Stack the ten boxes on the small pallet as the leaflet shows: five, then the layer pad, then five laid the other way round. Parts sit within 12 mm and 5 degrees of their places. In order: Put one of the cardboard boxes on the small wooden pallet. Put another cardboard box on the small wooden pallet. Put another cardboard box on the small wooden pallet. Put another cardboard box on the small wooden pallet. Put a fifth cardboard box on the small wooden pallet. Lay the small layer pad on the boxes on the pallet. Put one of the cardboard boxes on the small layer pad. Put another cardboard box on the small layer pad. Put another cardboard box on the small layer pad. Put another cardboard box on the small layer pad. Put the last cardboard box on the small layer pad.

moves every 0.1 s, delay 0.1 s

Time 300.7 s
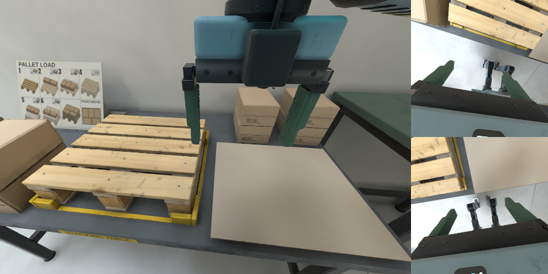C537 R512527292500600499600500495110e583496278 L427519283500600500600500496110e373485231

hold
R500498500 L500498500
R500494499e498503504 L500494499e500495499
R500488499e496503507 L500488499e500488498
R500483499e495497505 L500484499e500482498
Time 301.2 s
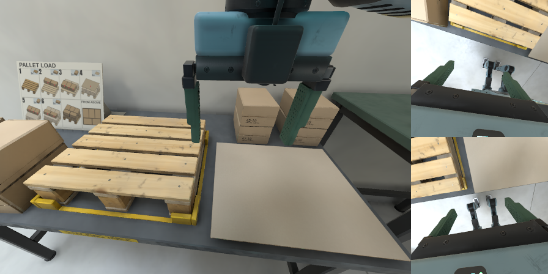C537 R512526292500600499600500495110e582498279 L427518283500600500600500496110e374485231

R500480499e495492502 L500480499501500500500e501479497
R500476499501500500500e494489501 L500475500e502477497
R500475500e494487500 L500475500e503477498
R499478500e495486499 L500478500e502478498
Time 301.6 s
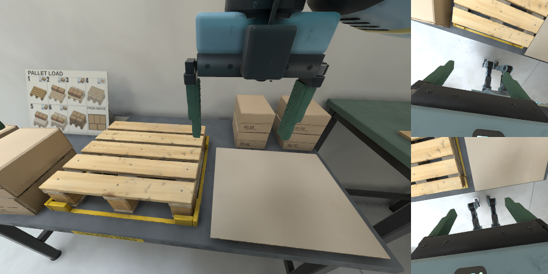C537 R512526295500600500600500495110e580505284 L428518286501600501600499496110e374486233

R500481500e497486499 L500481500e502479498
R500481500e497485498 L500481500e502479498
R500481500e498484498 L500481500e501480498
R500481501e498482497 L500480500e502479499
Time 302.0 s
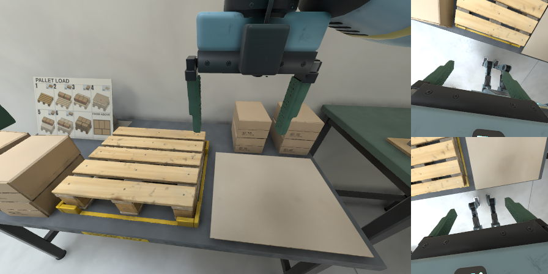C537 R512526298500600500600500495110e579507286 L428518289501600501600500496110e375485235

R500481501e499480496 L500481500e502479498
R500481500e499480496 L500481500e502480498
R500481500e499481497 L500481501e502481499
R500482500e499482497 L500482501e501481499
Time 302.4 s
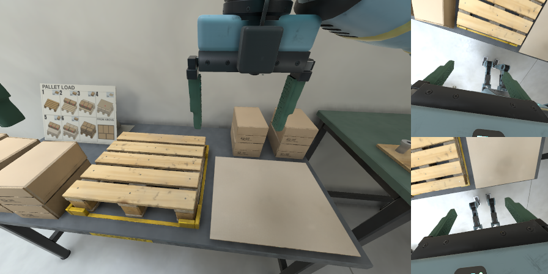C537 R512526301500600500600500495110e578507287 L428518291501600501600499496110e376484237

R500481500e500481497 L500482500e501480499
R500479500e499478496 L500479500e502478498
R500479500e499479496 L500479500e502479498
R500480500e499480497 L500480500e502480499
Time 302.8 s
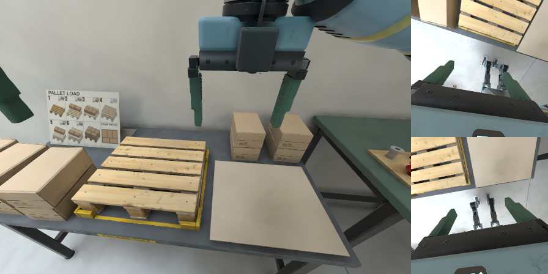C537 R512526303500600500600500495110e578509288 L428518294501600501600499496110e377485238

R500480500e499480497 L500480500e502480499
R500480501e499480497 L500480500e502479498
R500481501e499480497 L500481500e501479499
R500483500e500481497 L500483501e501479499
